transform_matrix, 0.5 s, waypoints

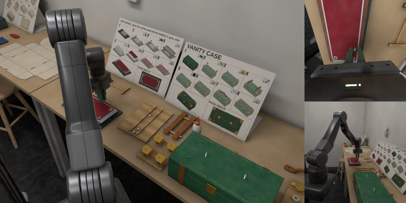R 263 522 60, 0 0 -100, 85 53 0, 12. Base. Camera 8 -428 834, 37 68 -64, 88 -48 0
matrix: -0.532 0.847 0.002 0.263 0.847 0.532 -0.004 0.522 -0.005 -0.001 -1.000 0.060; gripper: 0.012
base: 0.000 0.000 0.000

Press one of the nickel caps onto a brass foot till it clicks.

matrix: -0.575 0.818 -0.001 0.165 0.818 0.575 0.001 0.600 0.002 0.000 -1.000 0.059; gripper: 0.000
